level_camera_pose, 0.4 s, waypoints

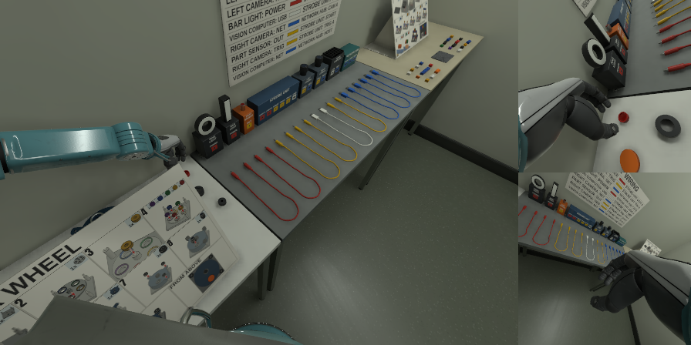R 507 277 263, 0 100 0, -22 0 98, 34, tips 15 22 124, 24 71 125, 6 71 125. L -251 553 464, 0 100 0, -13 0 -99, 35, tips 15 -22 124, 24 -72 125, 6 -72 125. Base. Head 10 52. Camera 620, 0 79 61, 100 0 0
R627569316500600500478500598034t500500500i500500500m500500500 L437638366500600500487500401035t500500500i500500500m500500500 B500500500 E500500

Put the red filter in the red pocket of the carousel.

Rm500501501 L439642368500600500488500401035t500501500
